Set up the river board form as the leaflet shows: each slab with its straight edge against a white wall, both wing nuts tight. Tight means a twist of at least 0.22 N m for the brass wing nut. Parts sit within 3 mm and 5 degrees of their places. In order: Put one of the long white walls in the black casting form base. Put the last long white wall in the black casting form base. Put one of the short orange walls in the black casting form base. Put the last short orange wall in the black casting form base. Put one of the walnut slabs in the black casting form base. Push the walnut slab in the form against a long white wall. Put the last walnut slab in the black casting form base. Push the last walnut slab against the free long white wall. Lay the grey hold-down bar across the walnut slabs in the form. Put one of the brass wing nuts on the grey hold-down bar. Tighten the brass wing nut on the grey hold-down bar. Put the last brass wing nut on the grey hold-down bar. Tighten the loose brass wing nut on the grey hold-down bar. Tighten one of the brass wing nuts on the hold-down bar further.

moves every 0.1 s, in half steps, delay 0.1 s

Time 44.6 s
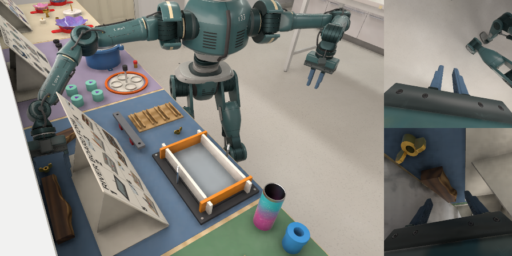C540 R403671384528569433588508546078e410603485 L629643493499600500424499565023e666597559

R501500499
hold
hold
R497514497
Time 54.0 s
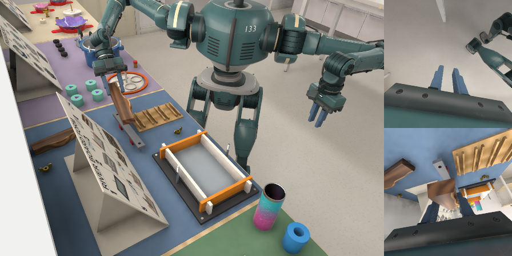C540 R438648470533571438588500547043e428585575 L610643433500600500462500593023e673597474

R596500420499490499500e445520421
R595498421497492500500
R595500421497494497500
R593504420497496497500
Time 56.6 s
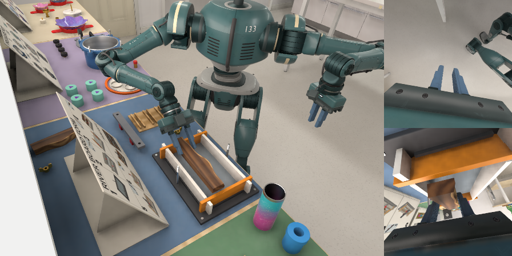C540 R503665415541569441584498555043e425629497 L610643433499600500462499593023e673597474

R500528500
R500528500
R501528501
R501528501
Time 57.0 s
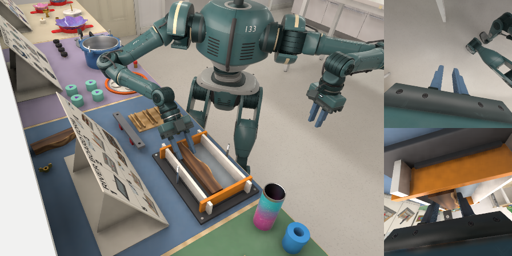C540 R503671415541569440584497555043e426632498 L610643433499600500462499592023e673597474

R499526501
R500516503
R500504500
hold
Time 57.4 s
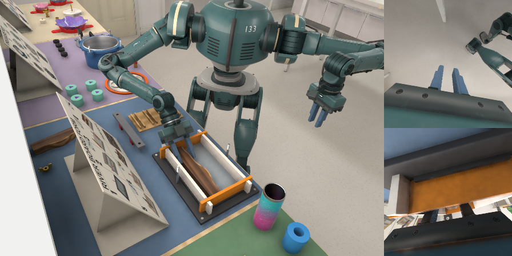C540 R503675415541569440584498555043e426634499 L610643433499600500462499592023e673597474

hold
R500500500
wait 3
R500500500500500500515
R500500500500500500505
hold
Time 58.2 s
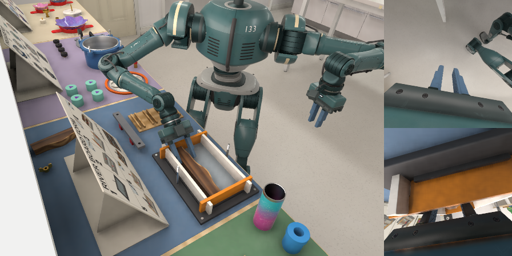C540 R503675415541568440584498555048e426634499 L610643433499600500462499592023e673597474

hold
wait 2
R500472500
R501446499501500501507
R503444494503500503500
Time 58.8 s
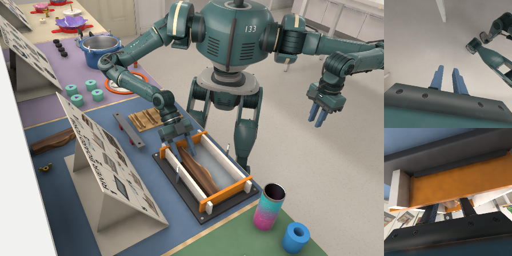C540 R503669415541569440584498555053e426632498 L610643433499600500462499593023e673597474

R502460489504500504514
R502480483506500505500
R500494479509500508516
R499500477509502508500
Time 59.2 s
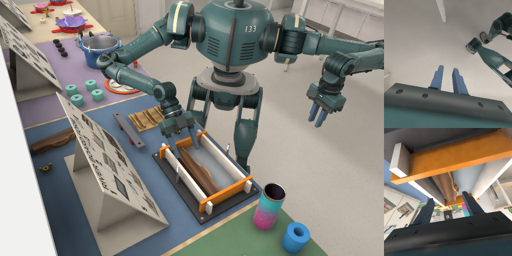C540 R504664412538573443584499555076e428629492 L610643433499600500462499592023e673597474

R499500477510502507517
R500502476510500507500
R500506476509500508505
R499524486
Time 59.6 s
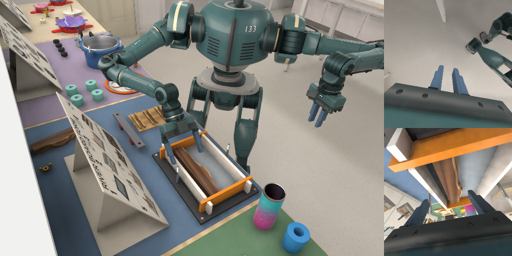C540 R504665407534579449584499554094e431627486 L610643433500600500462499593023e673597474

R500542494503500503500
R497548500
R499542501500500500486
R499526499
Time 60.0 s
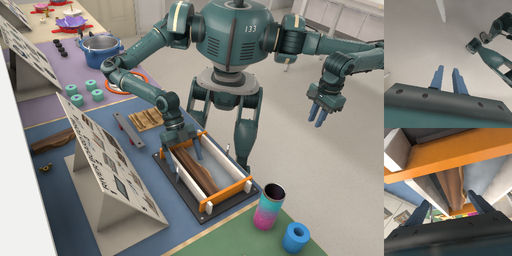C540 R503673406533580450584499554093e433631486 L610643433499600500462499593023e673597474

R499510499500500500475
R499500499
hold
hold
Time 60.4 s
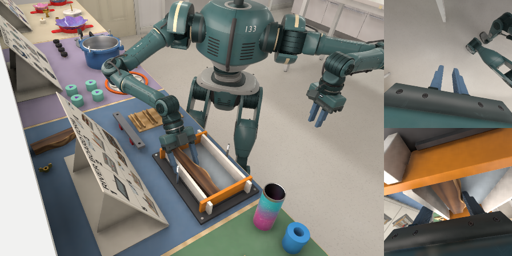C540 R503675406533580450584499554068e433631486 L610643433499600500462499593023e673597474

R499500499500500500492
hold
hold
R500500500500502500492
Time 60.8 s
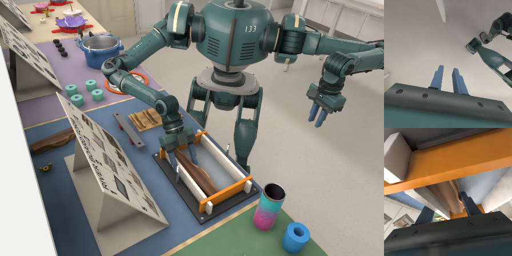C540 R503675406533580450584499554060e433631486 L610643433499600500462499592023e673597474

hold
hold
hold
R500500500
hold
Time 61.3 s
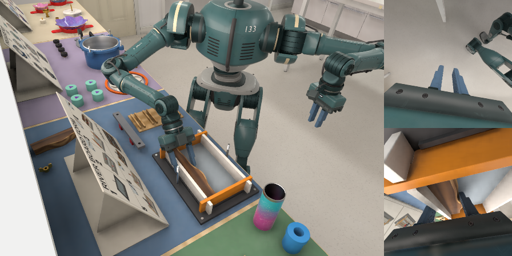C540 R502675405532580450585499553053e433631487 L610643433499600500462499592023e673597474

hold
hold
R501500501500500500514
hold
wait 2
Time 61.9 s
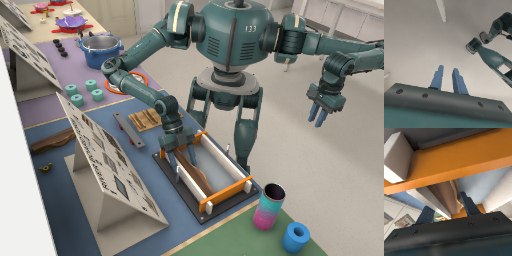C540 R502675405533580450585499553067e433631487 L610643433499600500462499592023e673597474

hold
hold
R501466499
R497434503499498501500
R474434520496490510500
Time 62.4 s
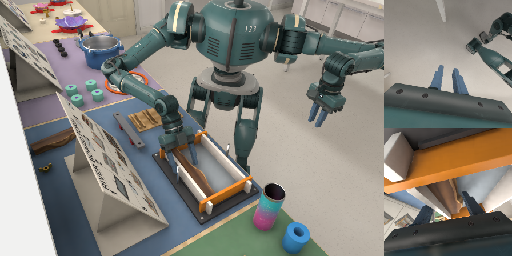C540 R503670405533580449584499553067e432629486 L610643433499600500462499592023e673597474

R444454541497480521505
R414472557496470529500
R392484567496464534500
R384492573498460536497
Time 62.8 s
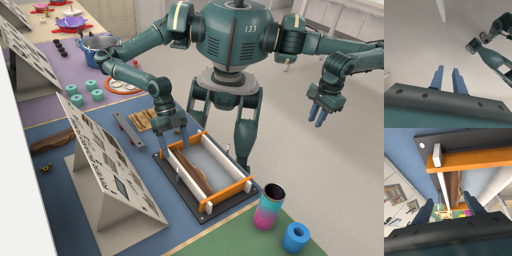C540 R489661415527583452573514566072e421620498 L610643433499600500462499593023e673597474

R385492577498460536500
R387494578499458534500
R387496576501458535500
R388496574502458534500
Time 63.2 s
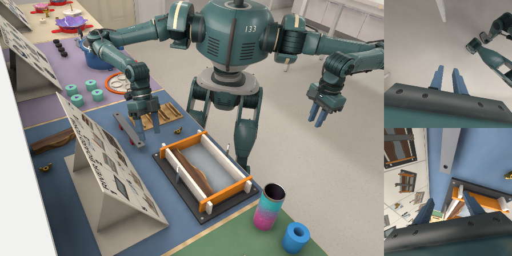C540 R465659431519588457545531584069e413610520 L610643433499600500462499592023e673597474

R389496575502458534500
R388496574505458534506
R386496570505456534500
R382500560508456534500
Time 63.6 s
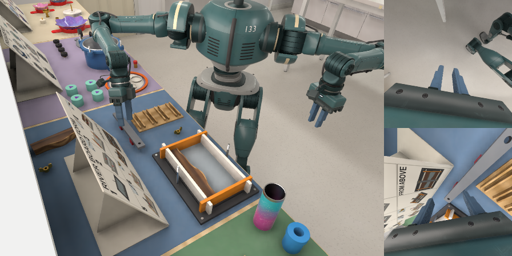C540 R441658447508593463508536593075e413601540 L610643433499600500462499592023e673597474

R378504549510456533497
R376514518512454532500
R376524486514454532500
R379530461516456530500
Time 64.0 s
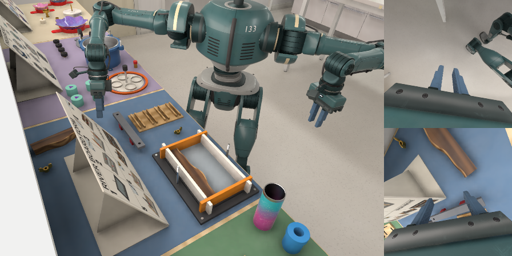C540 R415659454497595470469527591072e413600544 L610643433499600500462499592023e673597474

R385530448517458529500
R396530445517460526500e495534415
R408532447517466523500e501526418
R436530461511476518500
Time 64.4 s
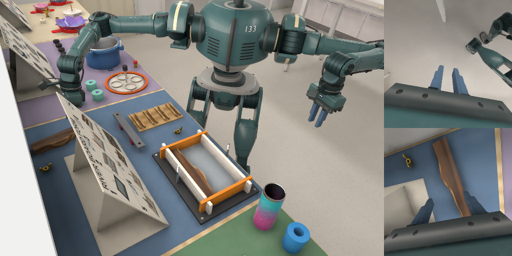C540 R392666444486597480440508580072e412606527 L610643433499600500462500593023e673597474

R463530478506486511500
R484522491
R496512496500498503500
hold
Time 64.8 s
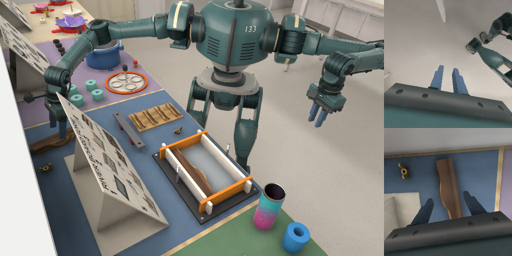C540 R385671440482597483433500574072e413609522 L610643433499600500462499593023e673597474

hold
hold
R497520497
R496538496
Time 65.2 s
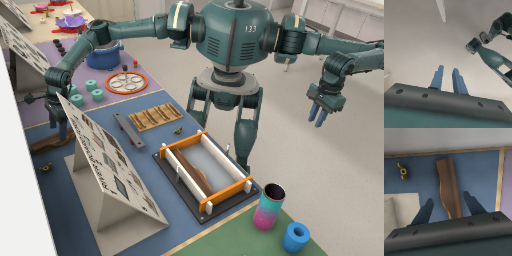C540 R385672440481597483433500574072e413609522 L610643433499600500462499592023e673597474

R497544497500502500500
R499534499
R500518500
R501506501
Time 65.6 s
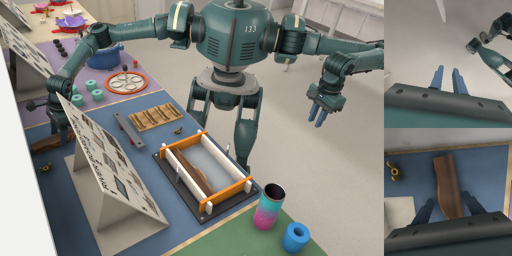C540 R384680440481597483433500574072e413611520 L610643433499600500462499593023e673597474

hold
R500500500500500500460
R500500500500500500460
R500500500500500500460
